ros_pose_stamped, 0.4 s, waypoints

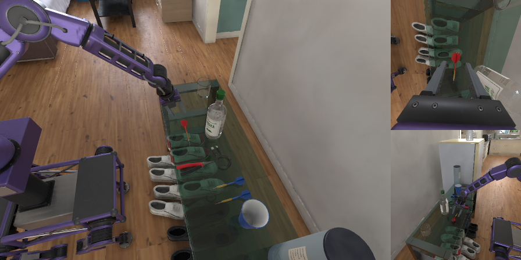R 653 153 102, 30 9 -95, 96 -4 29, 47. Camera 554 -433 753, 19 57 -80, 97 -25 4
pose: {position: {x: 0.6531, y: 0.1527, z: 0.1024}, orientation: {x: 0.707, y: 0.690, z: 0.138, w: 0.073}}
gripper: {position: 0.0471}

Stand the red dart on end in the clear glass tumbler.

pose: {position: {x: 0.6571, y: 0.1519, z: 0.0911}, orientation: {x: 0.706, y: 0.691, z: 0.138, w: 0.074}}
